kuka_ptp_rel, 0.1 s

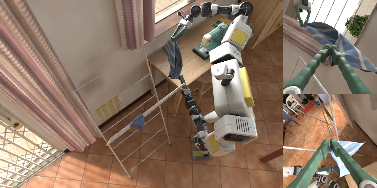R joints 71 127 -26 123 -14 44 136, 468 -418 1294, 59 61 -53, 46 -79 -40, 2. L joints 41 -2 -73 94 14 21 -75, 371 -276 1001, 38 -77 51, 11 -51 -85, 1. Torso joints 390. Camera 554 772 2408, 8 -51 -85, -99 -10 -4

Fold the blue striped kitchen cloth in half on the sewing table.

R: PTP_REL {A1 0.11, A2 0.64, A3 -1.78, A4 -0.76, A5 -0.69, A6 -1.80, A7 -1.83}
R: GRIP(0.2)
L: PTP_REL {A1 0.40, A2 -0.19, A3 0.19, A4 1.47, A5 -0.66, A6 -3.57, A7 0.72}
L: GRIP(0.4)
